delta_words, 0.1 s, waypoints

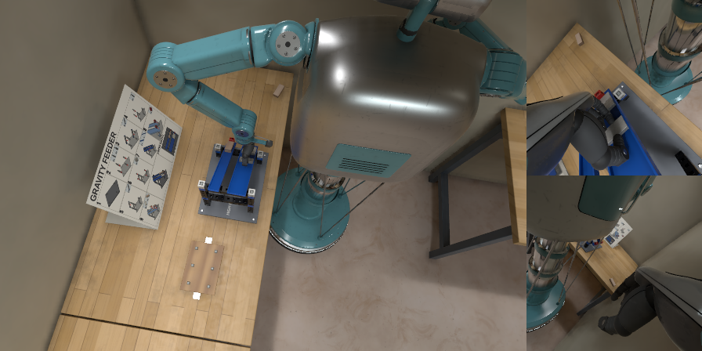R 505 969 798, 0 100 0, -100 0 0, 21, tips 15 22 125, 15 73 125, 6 43 74. L -6 1154 494, -12 81 -57, -13 -58 -80, 11, tips 17 -27 107, 18 -64 107, 6 -44 70. Base. Camera 1282, 4 93 36, 100 -5 0

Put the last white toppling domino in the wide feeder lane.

R right 0 open 1t500500500i500500500m500500500 L right 0 open 1t500500499i500499500m500500500 B500500500
